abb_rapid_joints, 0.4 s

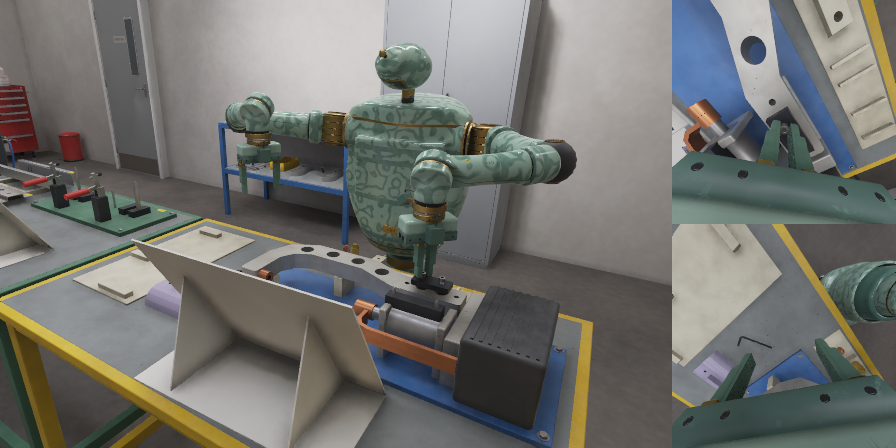R joints 110 66 -85 120 144 -125 38, 418 -301 206, 0 0 -100, -87 50 0, 84. L joints 105 39 -95 88 128 -107 125, 552 215 133, 0 0 -100, -66 75 0, 12. Torso joints 282. Base. Camera 1356 418 545, -83 -43 -36, -46 89 2
T_ROB_R: MoveAbsJ [109.6,66.1,-84.7,119.6,144.3,-124.9,38.4], vmax, fine, tool0;
T_ROB_R: g_MoveTo 83.9;
T_ROB_L: MoveAbsJ [104.5,38.6,-94.9,88.1,128.0,-107.3,124.7], vmax, fine, tool0;
T_ROB_L: g_MoveTo 12.0;
Set_torso [282.4];
Set_base [0.0,0.0,0.0];

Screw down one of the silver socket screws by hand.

T_ROB_L: MoveAbsJ [98.0,38.7,-85.3,88.0,126.5,-114.5,75.4], vmax, fine, tool0;
T_ROB_L: g_MoveTo 0.0;
Set_base [0.0,-0.1,0.0];
